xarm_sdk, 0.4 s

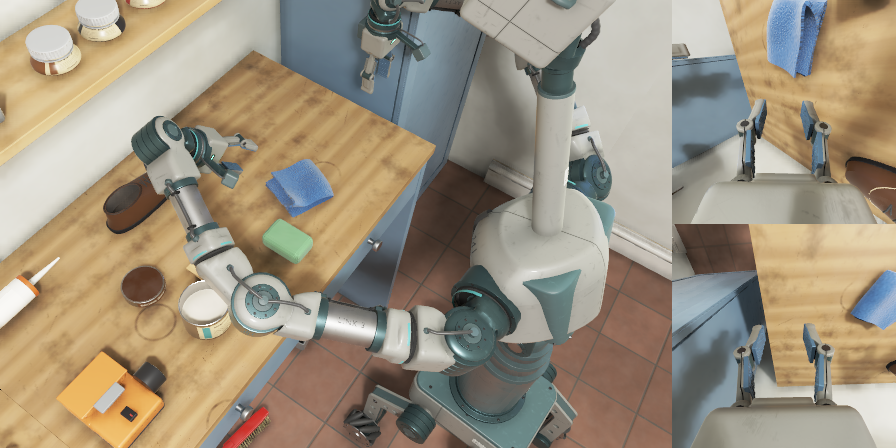R 535 -117 157, 0 0 -100, -5 100 0, 50. L 624 197 113, -13 -71 -70, 13 68 -72, 45. Camera 23 733 1052, 32 -47 -82, -78 -62 5
right.set_servo_cartesian([535.0, -117.4, 156.6, 180.0, -0.1, -176.9])
right.set_gripper_position(441)
left.set_servo_cartesian([624.2, 196.9, 112.5, -134.1, 0.4, 169.4])
left.set_gripper_position(398)

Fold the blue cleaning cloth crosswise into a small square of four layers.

right.set_servo_cartesian([535.3, -117.3, 156.3, 179.9, -0.2, -176.9])
left.set_servo_cartesian([624.4, 198.0, 113.3, -134.7, 0.1, 169.4])
